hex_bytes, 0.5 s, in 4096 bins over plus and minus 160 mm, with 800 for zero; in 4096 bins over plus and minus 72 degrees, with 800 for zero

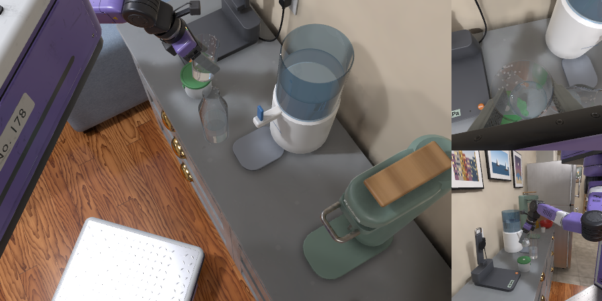R -87 959 695, 47 88 9, 43 -14 -89, 69. Camera 1164, -4 91 41, 100 4 0

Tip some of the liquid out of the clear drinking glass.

AC371BCD28978E281076B
